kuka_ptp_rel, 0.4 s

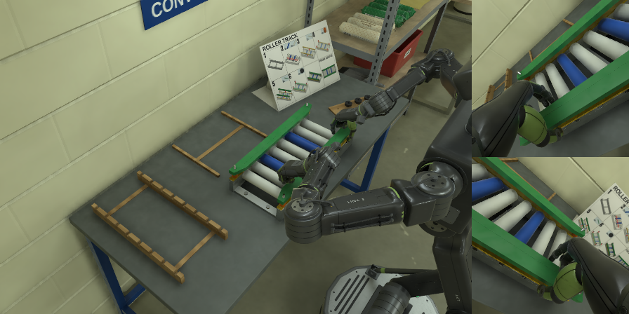R joints 84 53 -102 127 -141 71 -94, 443 -168 104, 0 2 -100, 100 0 0, 32, tips 15 14 125, 15 79 126, 6 44 64, -10 42 57, -22 41 51. L joints 82 52 -100 127 38 -74 85, 443 170 105, 0 1 -100, -100 0 0, 49, tips 15 -14 124, 23 -78 126, 7 -79 126, -10 -41 57, -22 -41 51. Torso joints 471. Base. Camera -2 1027 1156, 45 -55 -70, -77 -63 0

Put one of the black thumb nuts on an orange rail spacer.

R: PTP_REL {A1 1.71, A2 0.51, A3 0.89, A4 0.82, A5 2.35, A6 0.89, A7 -0.93}
R: GRIP(34.2)
R: SET_thumb({thumb_x -0.1, thumb_y 2.4, thumb_z 0.0})
R: SET_index({index_x 0.0, index_y -2.6, index_z 0.1})
R: SET_middle({middle_x 0.0, middle_y -0.1, middle_z 6.7})
R: SET_ring({ring_x 0.1, ring_y -1.3, ring_z 5.5})
R: SET_little({little_x 0.8, little_y -1.2, little_z 5.9})
L: PTP_REL {A1 2.00, A2 0.34, A3 0.48, A4 0.91, A5 2.28, A6 -0.88, A7 -0.52}
L: GRIP(52.5)
L: SET_thumb({thumb_x -0.1, thumb_y -1.9, thumb_z 0.0})
L: SET_middle({middle_x -0.1, middle_y 1.7, middle_z 0.0})
L: SET_ring({ring_x 0.1, ring_y -0.1, ring_z 3.6})
L: SET_little({little_x 0.6, little_y 1.1, little_z 5.9})
